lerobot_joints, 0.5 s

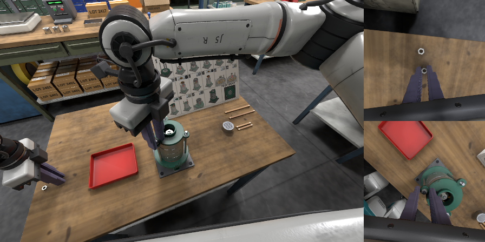R joints 101 8 -89 101 -78 91 -139, 356 36 186, 0 0 -100, 79 -61 0, 23. L joints 95 83 -116 117 -99 71 -27, 349 399 14, 0 0 -100, 89 46 0, 12. Torso joints 352. Base. Head -7 50. Camera 146 -9 516, 63 -8 -77, -12 -99 0
{"right_j1.pos": 101.4, "right_j2.pos": 7.9, "right_j3.pos": -88.9, "right_j4.pos": 100.9, "right_j5.pos": -78.2, "right_j6.pos": 90.5, "right_j7.pos": -139.2, "right_grip.pos": 18, "left_j1.pos": 95.0, "left_j2.pos": 82.6, "left_j3.pos": -115.9, "left_j4.pos": 116.6, "left_j5.pos": -99.1, "left_j6.pos": 71.3, "left_j7.pos": -27.1, "left_grip.pos": 10, "t1.pos": 351.8, "forward.pos": 0.0, "left.pos": 0.0, "turn_left.pos": 0.0, "pan.pos": -7.0, "tilt.pos": 50.4}

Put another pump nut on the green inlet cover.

{"right_j1.pos": 105.1, "right_j2.pos": 12.5, "right_j3.pos": -88.0, "right_j4.pos": 101.7, "right_j5.pos": -74.7, "right_j6.pos": 92.2, "right_j7.pos": -138.7, "right_grip.pos": 24, "left_j1.pos": 97.2, "left_j2.pos": 83.8, "left_j3.pos": -113.9, "left_j4.pos": 118.1, "left_j5.pos": -97.4, "left_j6.pos": 75.1, "left_j7.pos": -27.4, "left_grip.pos": 7, "t1.pos": 348.8, "forward.pos": 0.0, "left.pos": 0.0, "turn_left.pos": 0.0, "pan.pos": -7.0, "tilt.pos": 50.4}
